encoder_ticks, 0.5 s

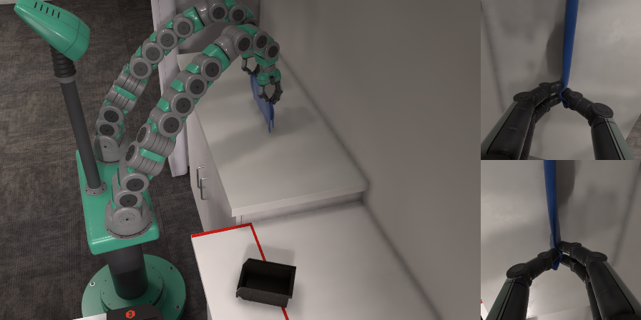R joints 5 12 -11 6 17 36 18, 686 -45 257, 17 0 -99, 98 -2 17, 0, tips 0 -11 146, 12 3 147, -12 4 147. L joints -21 11 9 7 -17 35 3, 690 167 259, 15 0 -99, -99 2 -15, 0, tips 0 9 146, 12 -5 147, -12 -6 147. Camera 32 -1450 1298, 26 70 -66, 94 -33 2
2109,2189,1919,2111,2238,2456,2250,0,0,-11,146,12,3,147,-12,4,147,1806,2178,2148,2133,1860,2447,2086,0,0,9,146,12,-5,147,-12,-6,147

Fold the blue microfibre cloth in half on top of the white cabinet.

2095,2115,1884,2218,2334,2376,2172,0,0,23,124,12,-22,131,-12,-22,131,1804,2106,2168,2241,1784,2363,2195,0,0,-25,123,12,22,131,-12,21,131
